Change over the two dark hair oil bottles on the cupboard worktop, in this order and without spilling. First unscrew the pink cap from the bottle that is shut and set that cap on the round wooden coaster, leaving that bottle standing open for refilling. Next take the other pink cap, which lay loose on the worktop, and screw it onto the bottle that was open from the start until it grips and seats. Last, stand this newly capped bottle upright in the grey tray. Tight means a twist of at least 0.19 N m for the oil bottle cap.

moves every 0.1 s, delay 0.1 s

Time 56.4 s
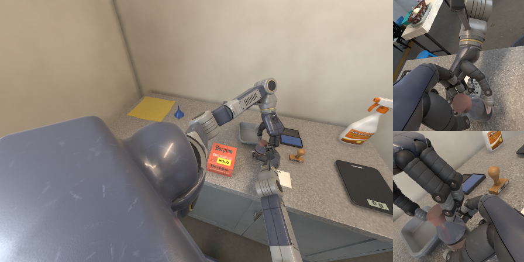C542 R575634363477542588597500525053t515513624i523582626m506580625r490540567l478539560e552618234 L575619364500600500465500594037t515480624i524428625m506428625r490460566l478461559e506585353

Rt500504500i500495500m500495500 Lt500496500i500505500m500505500
Rt500504500i500495500m500495500 Li500505500m500505500
Rt500499500i500495500m500500499 Lt499501500i500505500m499500500
Ri500494500 Lt500495499i500502499m500503499
Rt501512498i500495499m500494498r500500498l501500499 Lt501482496i499507498m500508497r500500498l500500498
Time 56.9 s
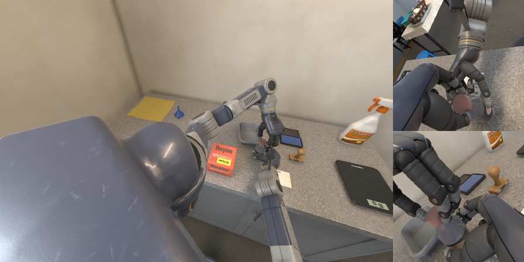C542 R575634363477542588597500525045t515516625i524575626m506575626r490540567l478539560e552618234 L574619364500600500465500594029t515477625i524434626m506433626r490460566l478461559e506585353

Rt502526495i499490498m500488497r500500497l501500497 Lt503470491i498512496m500513495r500500497l501500497
Rt503535490i498486496m499484495 Lt502477493i498510497m499511496
Ri498485496r500500497l501500497 Lt502477493i498512496m499512495r500500497l501499497
Rt502533490i498483496m499483495r500500497l501500497 L499499498501498499500i498513496m499513495r500500497
R500500498r500500497 L499498499501487500500t502476492l500500498
